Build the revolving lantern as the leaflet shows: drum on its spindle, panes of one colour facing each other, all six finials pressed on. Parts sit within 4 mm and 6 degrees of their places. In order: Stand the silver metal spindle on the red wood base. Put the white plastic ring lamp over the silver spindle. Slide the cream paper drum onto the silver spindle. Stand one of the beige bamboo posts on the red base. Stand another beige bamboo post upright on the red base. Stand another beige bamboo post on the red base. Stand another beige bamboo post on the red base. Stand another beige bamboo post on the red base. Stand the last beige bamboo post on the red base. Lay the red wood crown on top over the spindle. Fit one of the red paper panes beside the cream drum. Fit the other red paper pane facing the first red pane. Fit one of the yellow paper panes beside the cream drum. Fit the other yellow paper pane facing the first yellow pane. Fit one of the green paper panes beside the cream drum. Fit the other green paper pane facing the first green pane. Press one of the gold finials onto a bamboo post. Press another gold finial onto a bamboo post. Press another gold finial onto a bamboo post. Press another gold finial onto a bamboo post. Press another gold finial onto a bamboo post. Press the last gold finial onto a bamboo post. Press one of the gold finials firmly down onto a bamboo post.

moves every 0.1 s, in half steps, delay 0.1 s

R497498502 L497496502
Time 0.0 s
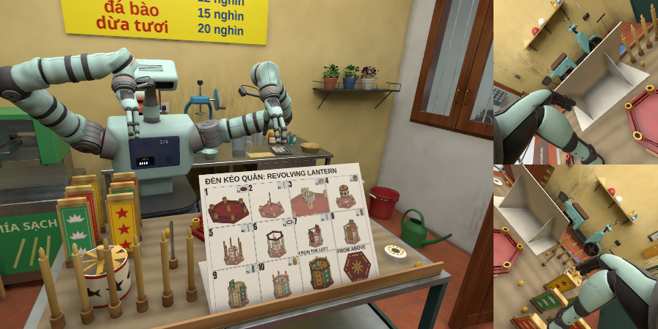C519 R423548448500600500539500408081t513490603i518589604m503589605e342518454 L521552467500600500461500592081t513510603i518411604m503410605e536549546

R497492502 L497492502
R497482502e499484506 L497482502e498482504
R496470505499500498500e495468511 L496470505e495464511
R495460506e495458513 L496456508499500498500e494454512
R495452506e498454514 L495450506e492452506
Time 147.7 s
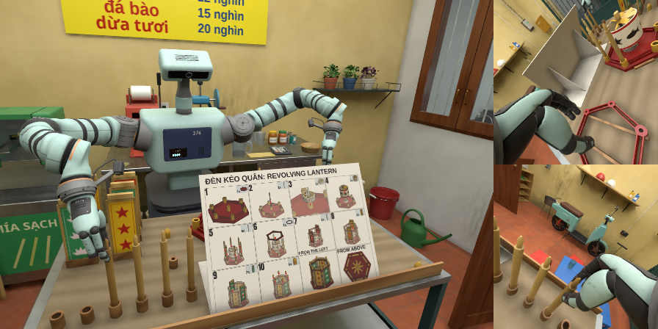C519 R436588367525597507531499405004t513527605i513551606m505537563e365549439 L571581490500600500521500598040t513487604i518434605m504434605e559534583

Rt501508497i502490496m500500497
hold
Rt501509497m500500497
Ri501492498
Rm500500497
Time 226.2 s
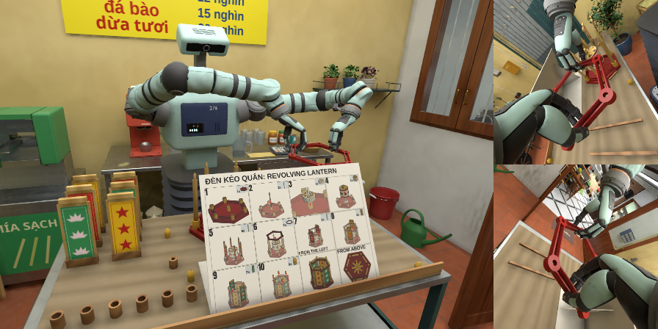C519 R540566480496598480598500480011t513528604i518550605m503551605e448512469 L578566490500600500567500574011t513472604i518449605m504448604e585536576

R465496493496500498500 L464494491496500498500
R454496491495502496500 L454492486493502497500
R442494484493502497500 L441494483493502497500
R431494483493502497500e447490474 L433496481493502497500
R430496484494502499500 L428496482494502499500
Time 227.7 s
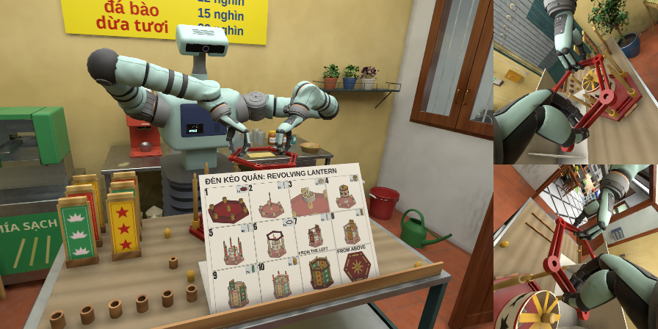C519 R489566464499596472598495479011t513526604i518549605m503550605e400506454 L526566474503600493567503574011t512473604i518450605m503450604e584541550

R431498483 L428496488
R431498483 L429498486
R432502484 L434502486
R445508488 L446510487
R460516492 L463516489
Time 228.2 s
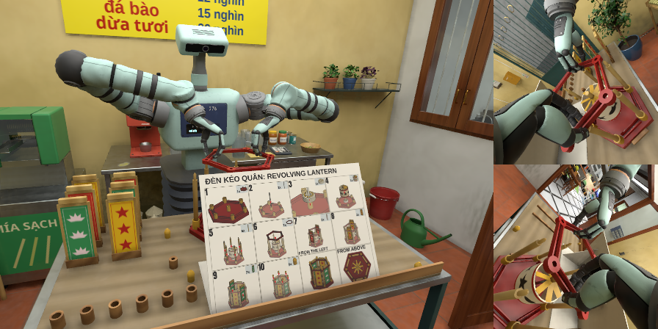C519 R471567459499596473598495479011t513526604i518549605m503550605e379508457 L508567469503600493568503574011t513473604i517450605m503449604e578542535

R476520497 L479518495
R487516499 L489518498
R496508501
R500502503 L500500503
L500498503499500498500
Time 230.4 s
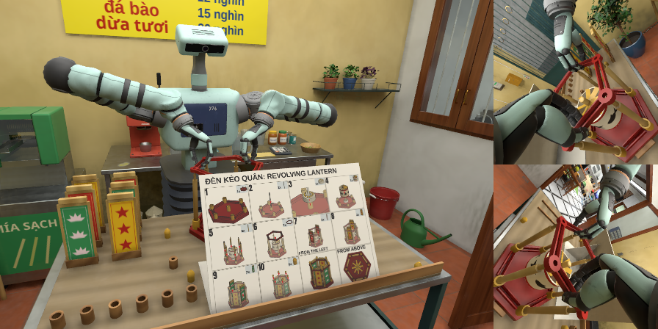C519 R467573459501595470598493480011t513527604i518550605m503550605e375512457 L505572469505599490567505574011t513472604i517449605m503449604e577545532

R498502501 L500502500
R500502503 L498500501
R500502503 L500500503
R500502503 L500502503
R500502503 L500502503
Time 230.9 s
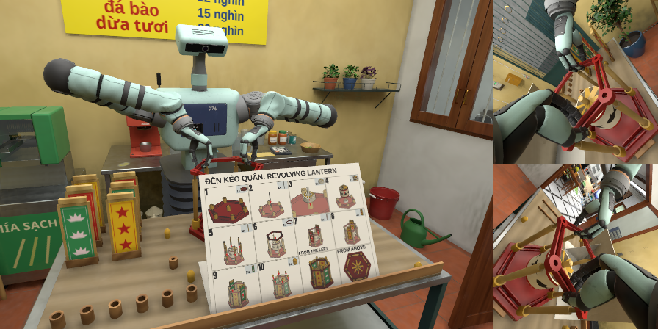C519 R467574458501595470598493480011t513527604i518550605m503551605e376513456 L505574469505599490567505574011t513472604i517449605m503449604e577546532

R500504503 L500502503t500492498i500506498m500504498
R498504501 L500504503
R498504501 L500504503
R500504503 L500504503
R500502503 L500504503
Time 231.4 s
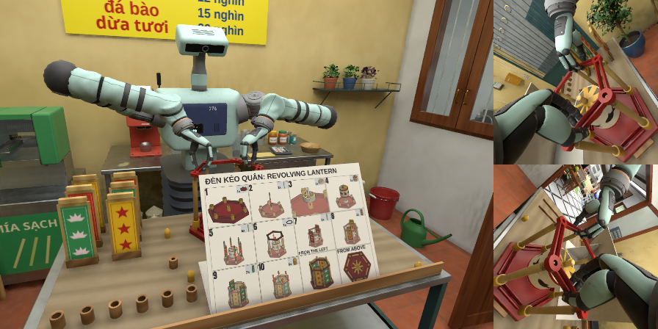C519 R467576458501595470598493480011t513527604i518550605m503551605e376514456 L505575469505599490567505574011t513472604i517449605m503449604e577547533

R498502501 L500504503
R498504501 L500504503
R498504501 L500504503
R498504501 L500504503
R500504503 L500504503
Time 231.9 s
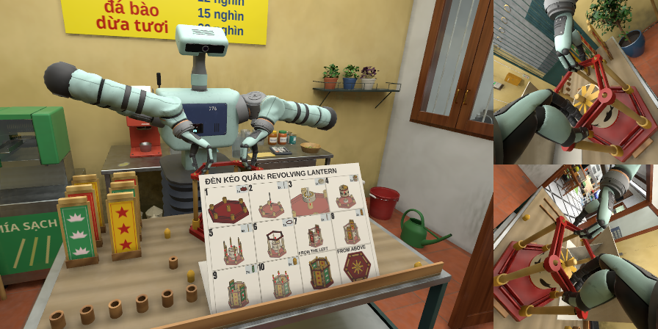C519 R467578458501595470598493480011t513527604i518550605m503551605e376515455 L505577469505599490567505574011t513472604i517449605m503449604e577548533

R500502503 L500504503
R500502503t500510497i499493497m500497499 L501504502
R498504501 L501504502
R498506501 L501504502
R498504501 L500504500
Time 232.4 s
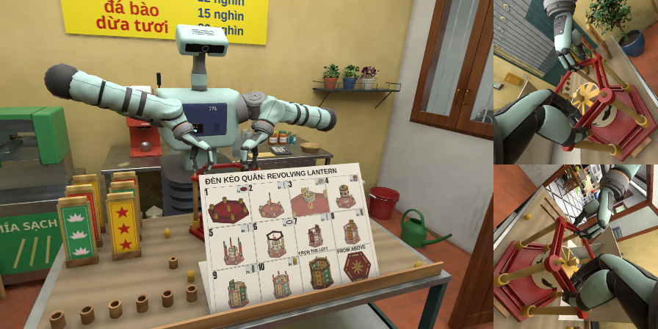C519 R468580458501595470598492480011t513528604i517550605m503551605e377516454 L505579469505599489567505574011t513472604i517449605m503449604e577549533

R498496501 L500496503
L501496502
R500498500
hold
hold
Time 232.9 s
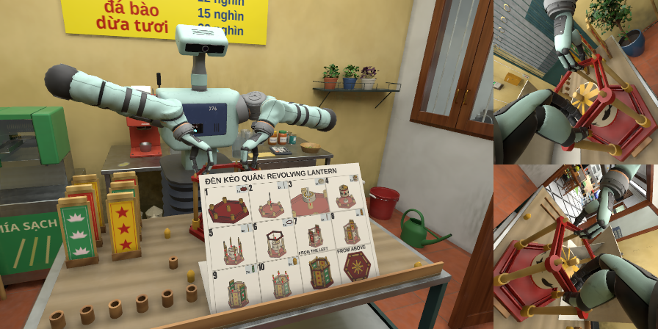C519 R468579458501595470598493480011t512528604i517550605m503551605e377516455 L505579468505599490567505574011t513472604i517449605m503449604e577549533

hold
R496498505 L498498504
R496498508 L496498505
R496498505500502500500t502509498m501496499
Rt501507498i500494498m501497499 Lt501494498i500504499m500502499
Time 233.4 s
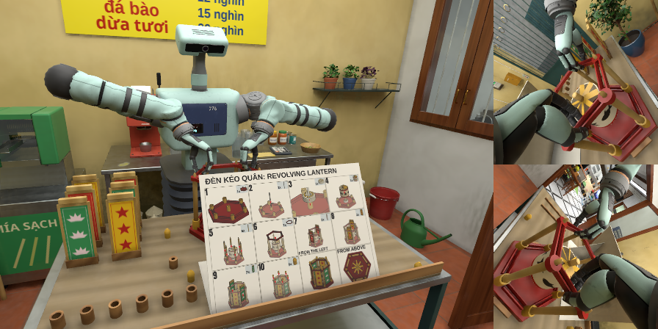C519 R467579459501595470598493479011t513528604i517550605m503551605e377516455 L505579469505599490567505574011t513472604i517449605m503449604e577549533

R500498503t500502500i500498500m500499500 Lt500498500i500501500m500501500
Rt500499500i500501500m499500500 Lt500501500i500499500m500499500
Rt500499500i500501500m499502500 Lt500501500i500499500m500499500
Rt500498500i500502500m500502500 Lt500502500i500498500m500498500
Rt500498500i500502500m500503500 Lt500503500i500498500m500498500
Rt500494500i500506500m500506500 L500496503t500506500i500494500m500494500
Rt500493500i500507500m500507500 Lt500507500i500493500m500494501
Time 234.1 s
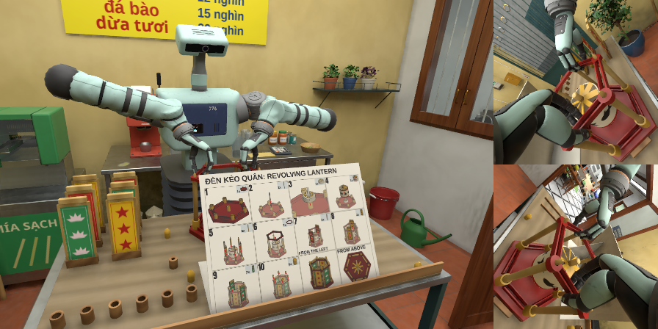C519 R467580459501595470597493479018t512524605i517554605m503555606e377516455 L505579469505599490567505574019t512476604i517445606m503445604e577549533

hold
Lm500497501
Ri501501500
Ri501501500
hold
R498492501 L500488503
R500486503 L500474503
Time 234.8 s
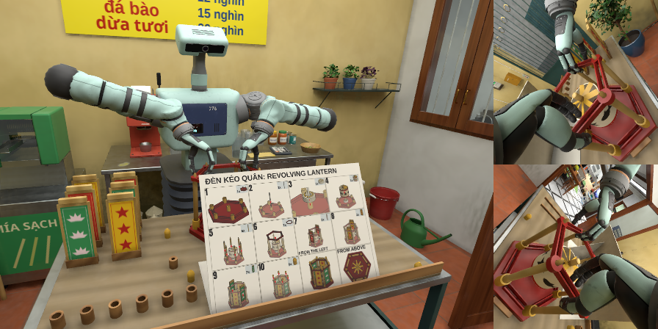C519 R467579459501595470598493479030t512518604i518561605m503561606e377516455 L505578469505599490567505574029t512481604i517440606m503440605e577549533

R500478503 L500460503
R500472503 L501452502
R500466503 L509448506
R500460503 L521448512501496502500
R497462502500502500500 L539460517504490502500
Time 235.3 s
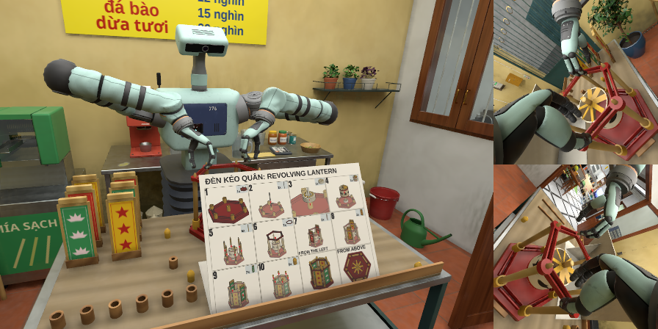C519 R467571459501595470597493479030t512518604i518561605m503561606e375512457 L508566470504599490566505575029t512481604i517440606m503440605e578540535

R494466502502504499500 L554474518504488502500
R493470500504508499500 L562484522504486502500
R489476498504512499500 L565488525507484503500
R484482494503514498500 L568492527507484503500
R481486494506516498500 L568492527507484503500
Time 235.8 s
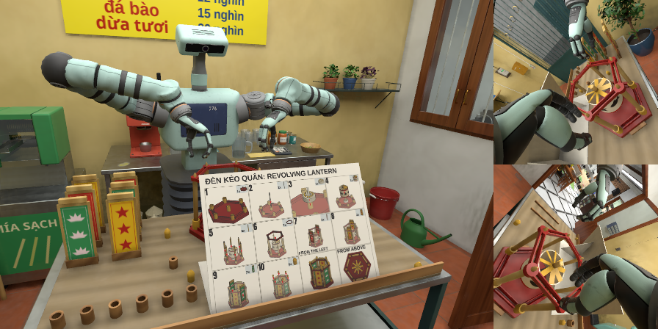C519 R465565458500596473596492472030t512518604i518561605m503561606e371509460 L523562476503600495556503583029t512481604i517440606m503440605e584535552

R478488493508518497500 L571492528507484503500
R475492493508520497500t500499500 L573492527506484501500
R475494493508520497500 L567498526504484502500
R477492495506518498500i500501500m500501499 L565504525503482500500
R477490495506520498500 L566510524502482499500
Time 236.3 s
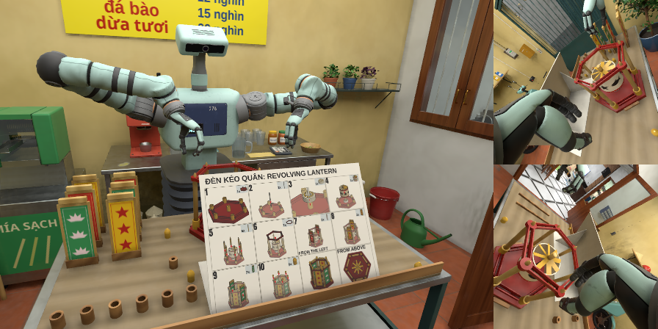C519 R459563456498598480589492455030t512518604i518561605m503561606e366509463 L542561484500600499543501590029t512481604i517440606m503440605e585531571

R477490495508520497500 L569510525500482500500
R477492492508520497500 L569510525500482500500
R477492492508520497500t501499500 L569510525502482499500
R477492492508518497500 L569512525502482499500
R477492492508518497500 L565512523499482498500
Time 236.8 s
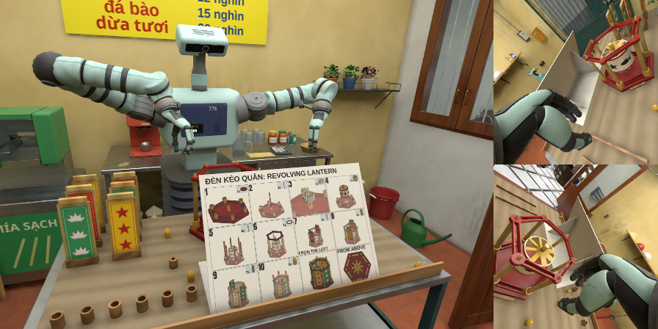C519 R453561454498599488578494438032t512517604i518562605m503562605e361509466 L562565490500600500526500597029t512481604i517440606m503440605e581524585

R477492492508520497500 L555510520499484498500
R478492493506520498500 L544506518502486499500
R477494495506520498500 L534504513502490499500
R475494493508518497500 L523500508500492500500
R477494495508516497500 L512498506
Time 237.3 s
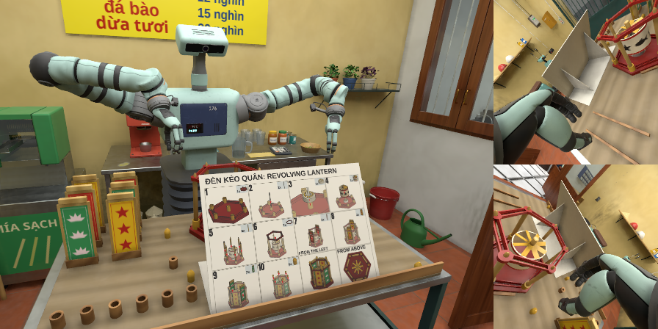C519 R447560452499600495565497424032t513517604i518562605m503562605e357509469 L575568495500600500513500599029t512481604i517440606m503440605e578520591

R480494497506514498500
R486494498503510500500
R490494497502506499500
R494496499502504499500
hold
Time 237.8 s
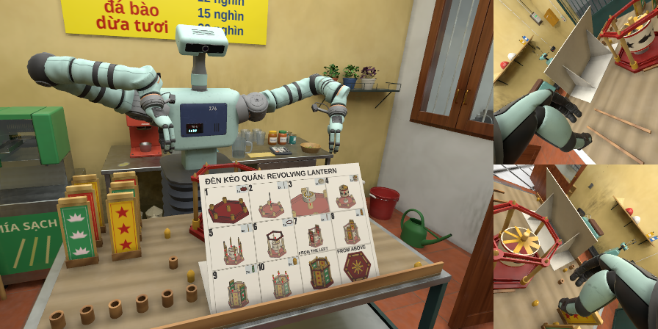C519 R444559450500600500558500418032t513517604i518562605m503562605e355510471 L576568495500600500512500599029t512481604i517440606m503440605e578520591

hold
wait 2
L497498502
R497498502 L496498501
hold
hold
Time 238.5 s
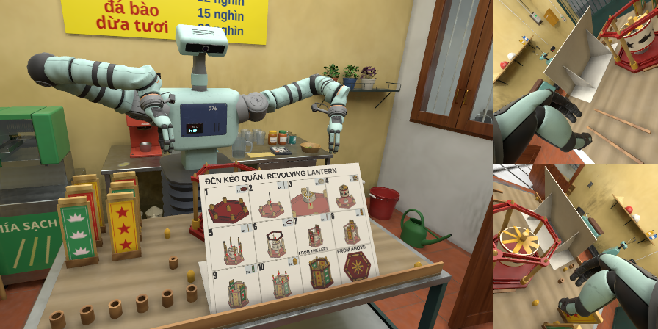C519 R443559450500600500557500418032t513517604i518562605m503562605e355510471 L576568495500600500512500599029t512481604i517440606m503440605e578520591

hold
B496502500
B486508500
B476514500
L501494519 B472515500
B478512501
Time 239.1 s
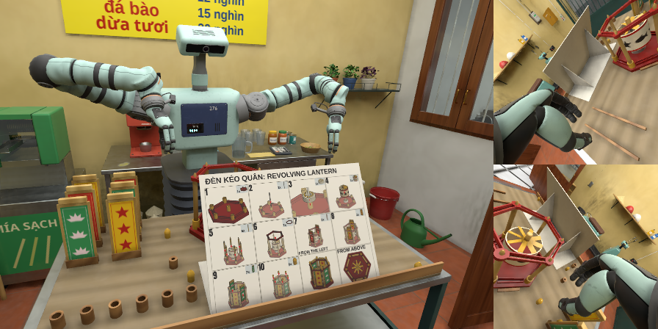C519 R444560457500600501557500418032t513517604i518562605m503562605e356510481 L577568502500600500512500599029t512481604i517440606m503440605e579519602

hold
R499504481
hold
hold
hold
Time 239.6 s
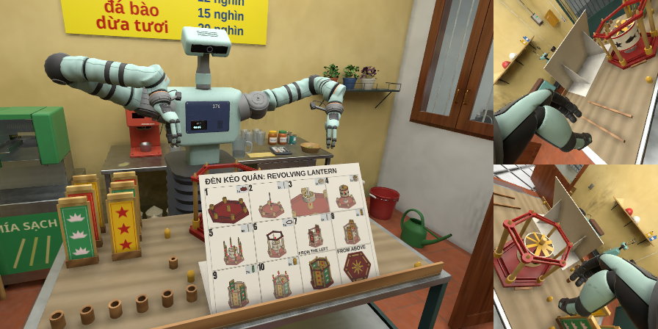C519 R445560461500600501557501418032t513517604i518562605m503562605e356510484 L577568506500600500512500599029t512481604i517440606m503440605e580520604

hold
hold
hold
hold
hold
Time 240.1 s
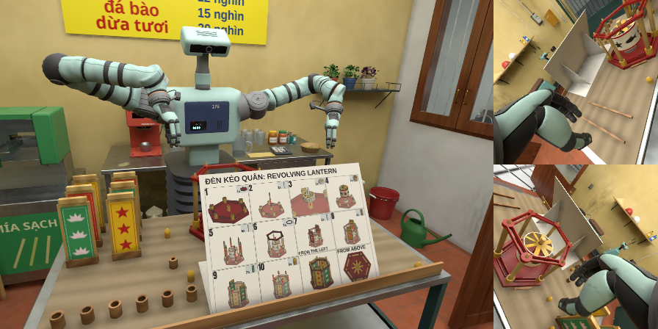C519 R445559464500600500557500418032t513517604i518562605m503562605e357510484 L578568510500600499512501599029t512481604i517440606m503440605e580520604

R497498495 L497496495
R497486502e498498497 L497484502e500490503
R496468508e498490494 L497468507e501478502
R496456508e498478494 L499456508e503468500
R498450504e501470494 L497448507e504468499
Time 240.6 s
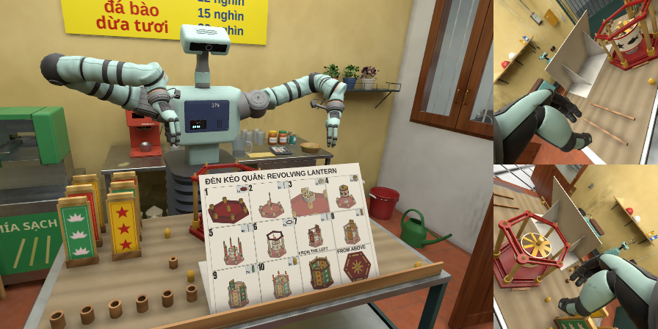C519 R445554463500600500557500418032t513517604i518562605m503562605e356507483 L578563508500600500512500599029t512481604i517440606m503440605e579515604

R500446500e502468496 L498446501e504468499
R499454498e500470497 L499454498e503470498
R499462498e500472497 L499462498e504472499
R498460501e500470497 L497460500e503468500
R497460502e500468497 L498458501e502466499
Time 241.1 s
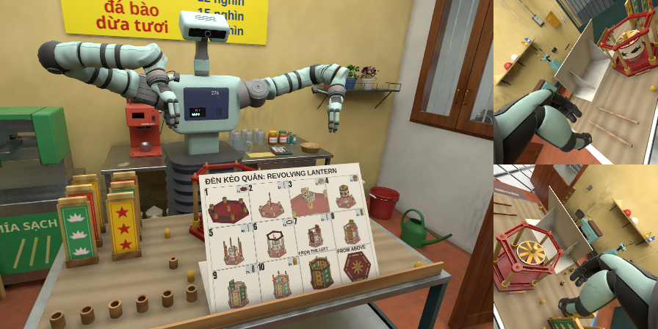C519 R445542463500600500557500418032t513517604i518562605m503562605e356498482 L578551508500600500512500599029t512481604i517440606m503440605e580507604

R497460502e500468497 L498460504e503468500
R498460504e502468496 L498460504e502468499
R500466503e501474494 L498466501e503470498
R498478501e500482493 L497478500e503476498
hold
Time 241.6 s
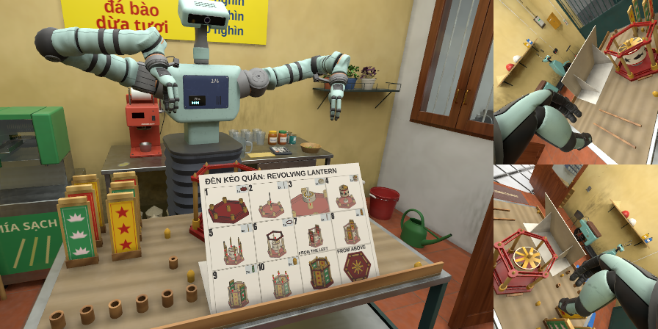C519 R445532463500600500557500418032t513517604i518562605m503562605e357491481 L578541509500600500512500599029t512481604i517440606m503440605e581498604

hold
R498500501
hold
hold
R488502501500502500500
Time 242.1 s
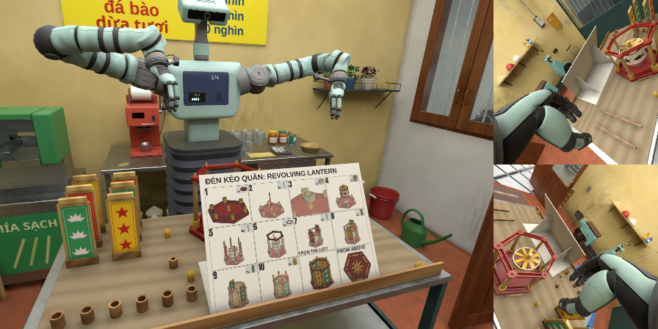C519 R445532463500600500557500418032t513517604i518562605m503562605e357491481 L578541508500600500512500599029t512481604i517440606m503440605e581498604

R479510498499504498500
R471518494497506500500
R464524491497510500500
R454530486497512500500
R442536484496514498500
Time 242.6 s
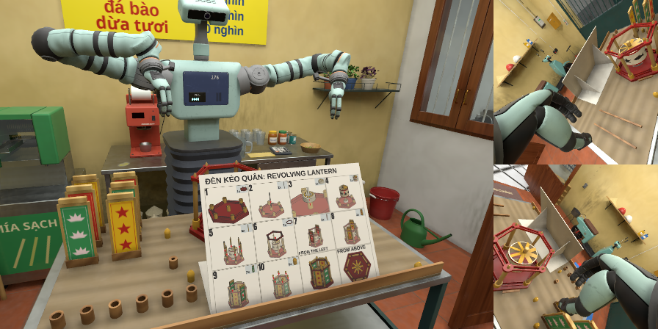C519 R438537461501600498552498415032t513517604i518562605m503562605e350493486 L578541508500600500512500599029t512481604i517440606m503440605e581498604

R441540486496514498500
R440542484497514500500
R438542482497514500500
R440540481496514498500
R445542480496514498500
